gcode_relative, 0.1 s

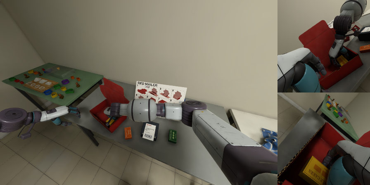R 611 225 809, 14 -10 -99, 60 80 0, 50, tips 22 17 153, 30 87 155, 6 87 155. L 496 438 965, 19 -16 -97, -74 63 -25, 42, tips 21 -27 153, 30 -90 155, 6 -89 154. Base. Head 0 42. Camera 157 0 1516, 74 0 -67, 0 -100 0

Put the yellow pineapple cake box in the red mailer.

T1 G91 G1 X0.0 Y0.0 Z0.8 A0.0 B0.0 C0.0 S35.1
T1 M100 (thumb) -0.5 -7.1 1.0
T1 M100 (index) 0.1 4.2 1.1
T1 M100 (middle) 0.7 2.8 1.6
